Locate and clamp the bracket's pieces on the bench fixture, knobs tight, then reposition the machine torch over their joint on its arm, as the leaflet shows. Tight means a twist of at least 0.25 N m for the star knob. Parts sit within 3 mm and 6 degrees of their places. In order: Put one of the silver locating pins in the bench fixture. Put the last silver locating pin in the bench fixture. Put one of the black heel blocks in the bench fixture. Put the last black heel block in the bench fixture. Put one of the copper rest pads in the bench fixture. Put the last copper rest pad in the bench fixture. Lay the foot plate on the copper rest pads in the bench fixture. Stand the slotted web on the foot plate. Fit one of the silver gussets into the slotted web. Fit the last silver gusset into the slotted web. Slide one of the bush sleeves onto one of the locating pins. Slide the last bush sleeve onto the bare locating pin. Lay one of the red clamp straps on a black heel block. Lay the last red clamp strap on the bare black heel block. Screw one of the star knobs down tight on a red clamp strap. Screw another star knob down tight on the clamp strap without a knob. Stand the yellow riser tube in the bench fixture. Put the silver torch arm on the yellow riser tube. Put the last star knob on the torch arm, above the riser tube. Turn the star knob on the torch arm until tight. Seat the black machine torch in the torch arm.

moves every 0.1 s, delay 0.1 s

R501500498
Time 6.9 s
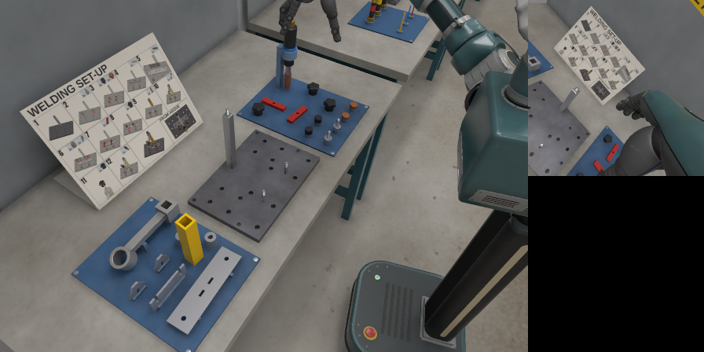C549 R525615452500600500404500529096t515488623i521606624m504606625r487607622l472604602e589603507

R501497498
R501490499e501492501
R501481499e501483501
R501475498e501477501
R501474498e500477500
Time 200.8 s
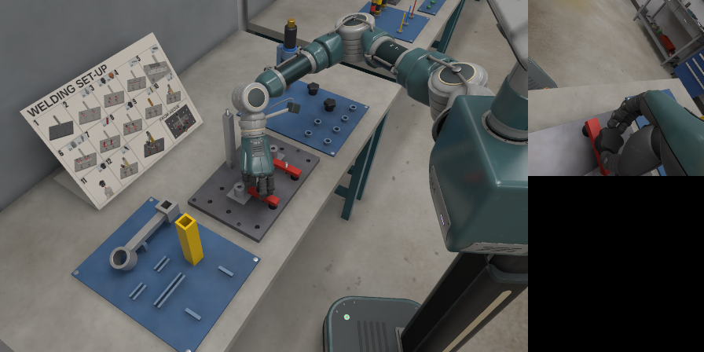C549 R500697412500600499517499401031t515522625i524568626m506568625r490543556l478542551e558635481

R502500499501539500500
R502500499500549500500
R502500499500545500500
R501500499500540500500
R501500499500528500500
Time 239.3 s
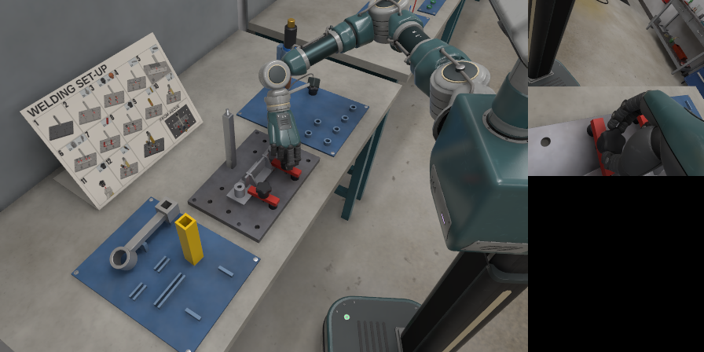C549 R517698437500600500519500402031t512523624i524566625m507570625r490540561l479540555e580625488

R497500499500532501500t512533488m498480492r500501497l500501498
R497500500500523501500t515533489l500501498
R500500499500495500500t517533489l500501498
Rt518533489m498479492r499501498
R499500499
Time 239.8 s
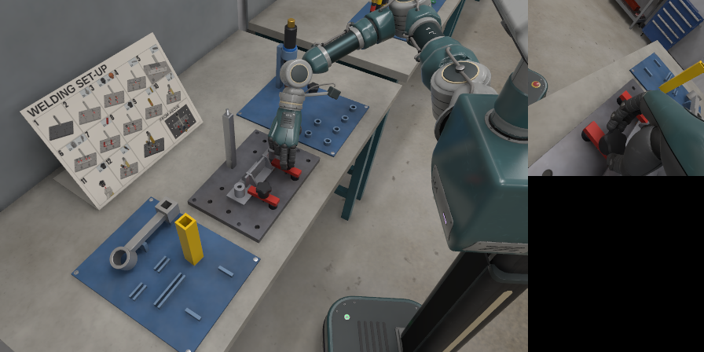C549 R518698437500600500482500402029t507524624i524565624m507571625r491541557l479541552e589623489

Rt515534488i498489497m499481493r499501499
hold
Rt512525493i498492498m499486495r500501500
Rt503507499i499498499m499496499r501500500
Rt500499500i500501500m500501500r500499500
Rt500499500i500501500m500501500r500499500
Rt500499500i500502500m500502500
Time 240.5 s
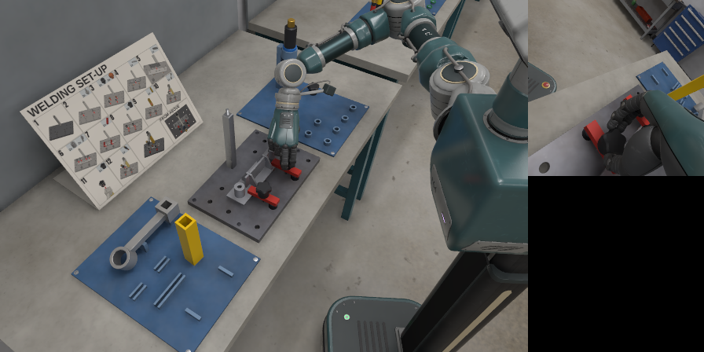C549 R517698437501600500488500401032t509522624i524566624m507571625r490542556l478541551e588623489

Rt500498500i500502500m500502500
Rt502494500i500507500m500506500r500500502l500499501
Rt504490500i500514500m500509500r500499504l500499503
Rt504493500i499512501m500506500r500498504l500499503
Rt503497500i499506501r500499506l501499505
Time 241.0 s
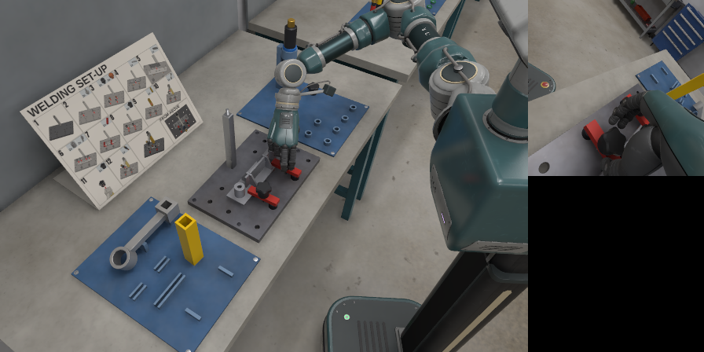C549 R517698437501600500487500401050t512514624i524577625m507579625r490540559l478540553e588623489

hold
Rt501501500i500499500l500500503
R501497499t501501500r500500502l500500502
R501489499r500500502l500500502
R499480498500501500500
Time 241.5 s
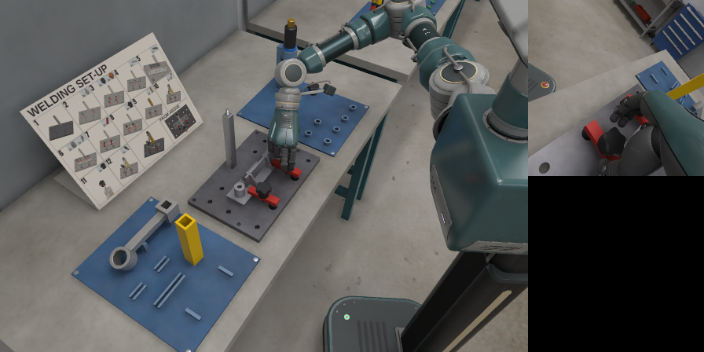C549 R517697437501600500487500401052t515513624i523580626m507581625r490540565l478540558e588623489

R494476494500504500500
R489476486499506500500
R479476473498510500500
R471477463498513500500
R465478458498514501500
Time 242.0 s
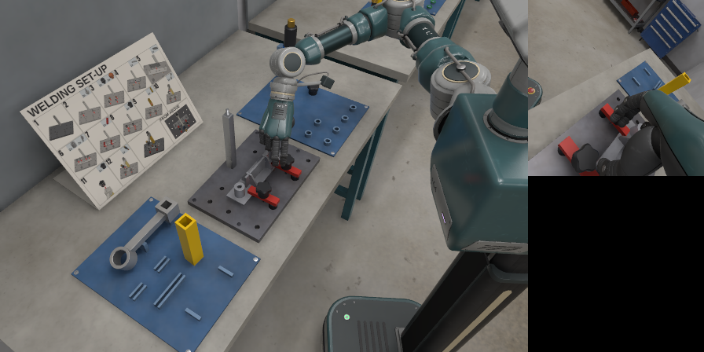C549 R510685429501600498475498403052t515513624i524580626m507581625r490540566l478540559e586623489

R464479459498514501500
R464481460497514500500e461500491
R466484461497514500500e463499490
R465484460498514500500
R465485459498514500500
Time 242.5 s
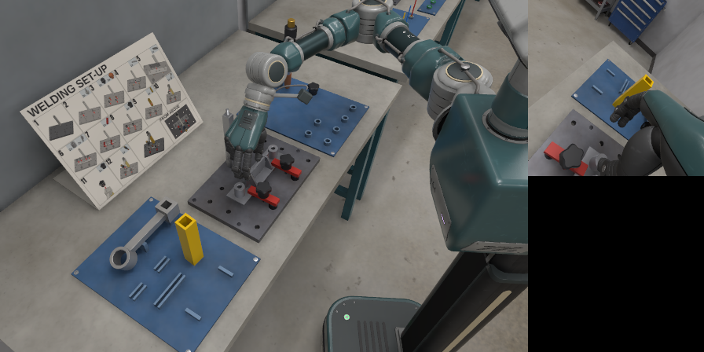C549 R491676409500600494452494412052t515513624i524580626m507581625r490540566l478540559e566624485

R463486458497514500500
R464488458497513500500
R464489459498508500500
R464491459e457496468
R465496458500501501500
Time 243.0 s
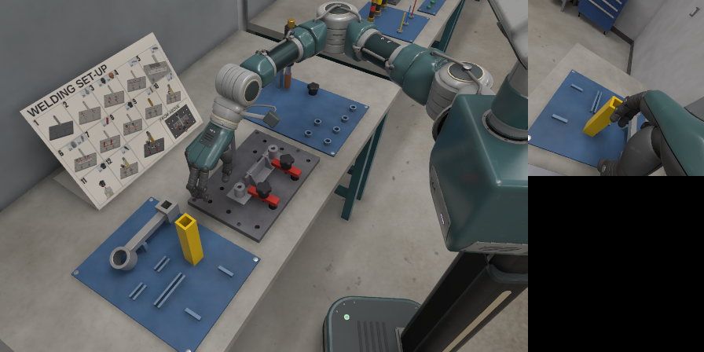C549 R472669387500599490436492423052t515513624i524580626m507581625r490540566l478540559e543624474

R469500460
R478507470
R487509482
R496508493
R500503498
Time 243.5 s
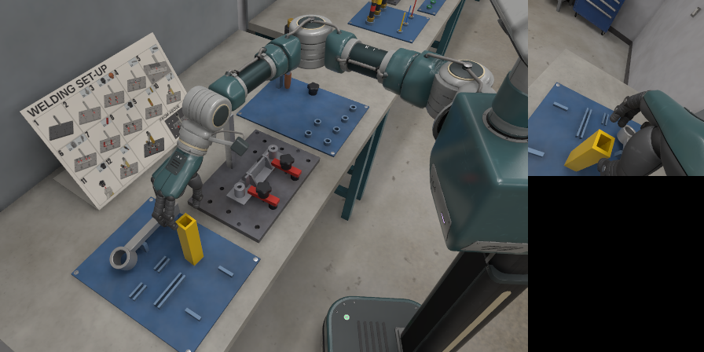C549 R459671372499600490436492424052t515513624i524580626m507581625r490540566l478540559e528625459

hold
hold
R502508498500499500500e500508500
R502516498500498500500e500514499
R503520499e501513500
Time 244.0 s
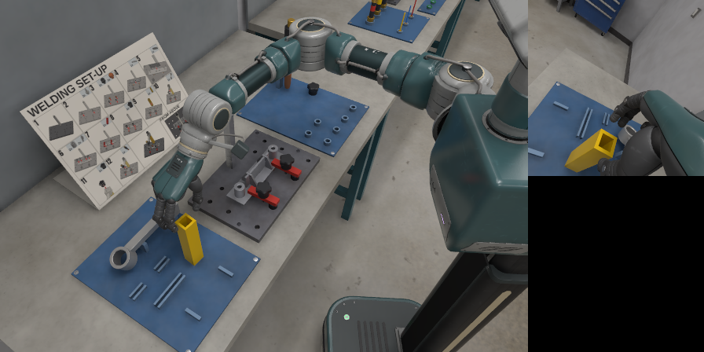C549 R459674372499599490436492423052t515513624i524580626m507581625r490540566l478540559e527626459

R502517499
R503512499
hold
hold
Rt500503500i500497500m500497500
Rt500505500i500495500m500495500
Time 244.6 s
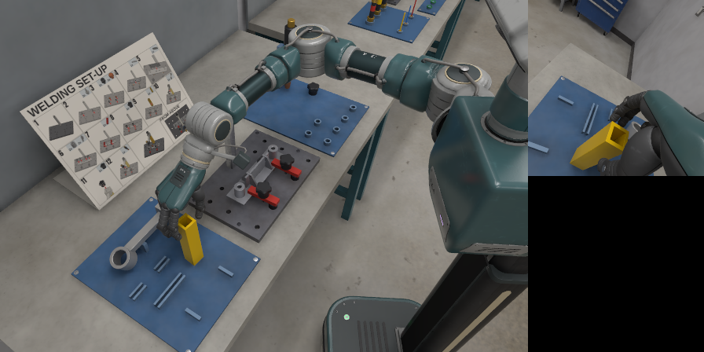C549 R459680372499599490437491423052t515513624i524580626m507580625r490540566l478540559e528630459

Ri500495500m500495500
Rt500504500i500495500m500495500
Rt500504500i500495500m500495500
Rt500504500i500494500m500495500
Rt500504500i500494500m500495500
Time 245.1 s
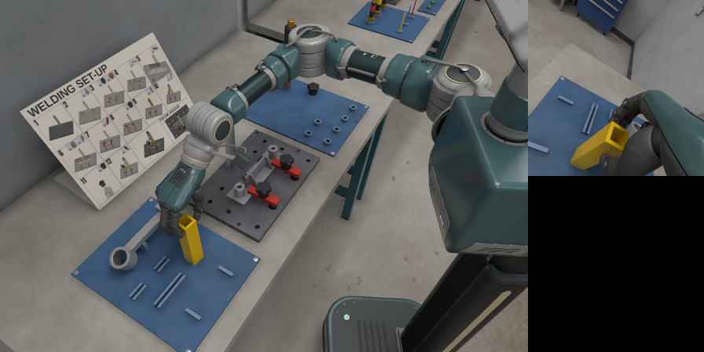C549 R459680372499599490437491423038t515520624i524572626m507572625r490540566l478540559e528630459

Rt500504500i500494500m500495500
Rt500504500i500494500m500495500
Rt500504500i500499500m500495500
Rt500501500i500498500m500499500
Rt501512498i499493498m499495498r500501499l500500499
Rt502522494i498488496m499490496r500500497l500500497
Rt503529490i498485495m499487494l501500497
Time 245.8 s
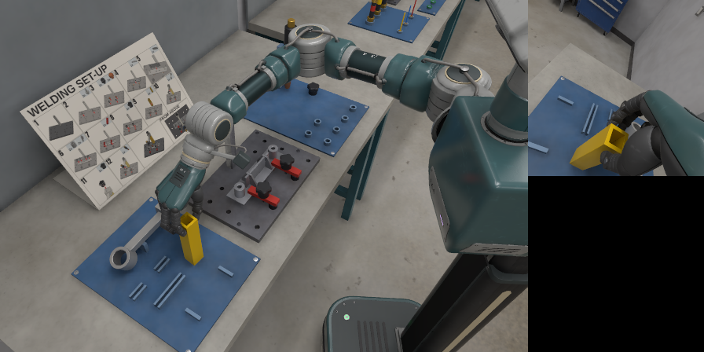C549 R459680372499599490437491423028t515523625i524566626m506566625r490540565l478540559e528630459

Rr500500497
R501498499t503529490i498484495m499486494r500500497l501501498
R502490500501502501500l500500498
R503481502501505501500r500500497l500500498
R505472510500511500500m500487495r500500497l500500498
